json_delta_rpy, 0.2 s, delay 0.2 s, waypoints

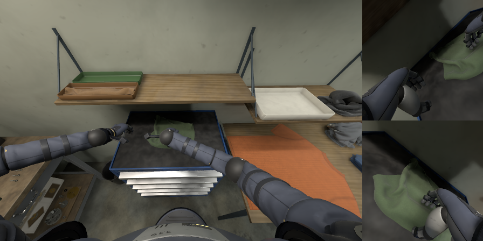R 536 72 992, 0 0 -100, 100 -4 0, 63, tips 15 8 124, 21 85 125, 4 86 125, -13 87 121, -27 89 109. L 526 307 1052, 14 -3 -99, -97 19 -15, 38, tips 15 -21 124, 21 -73 125, 4 -73 125, -13 -73 121, -28 -75 109. Base. Head 0 49. Camera 128 0 1645, 66 0 -75, 0 -100 0

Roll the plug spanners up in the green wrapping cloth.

{"right": {"position": {"x": -0.6, "y": -0.5, "z": -8.1}, "rotation": {"roll": -0.1, "pitch": -0.6, "yaw": 0.6}, "grip": 0.66, "thumb": {"thumb_x": 0.2, "thumb_y": -0.5, "thumb_z": -0.1}, "index": {"index_x": 0.0, "index_y": 0.2, "index_z": 0.0}, "middle": {"middle_x": 0.0, "middle_y": 0.2, "middle_z": 0.0}, "ring": {"ring_x": 0.0, "ring_y": 0.2, "ring_z": 0.0}, "little": {"little_x": 0.2, "little_y": -0.4, "little_z": -0.2}}, "left": {"position": {"x": 0.5, "y": 0.2, "z": -0.2}, "thumb": {"thumb_x": 0.1, "thumb_y": 0.1, "thumb_z": -0.1}, "index": {"index_x": 0.0, "index_y": 0.1, "index_z": 0.0}, "middle": {"middle_x": 0.1, "middle_y": 0.5, "middle_z": -0.4}, "little": {"little_x": -0.2, "little_y": -0.1, "little_z": -0.1}}, "head": {"pan": 0.0, "tilt": -0.1}}
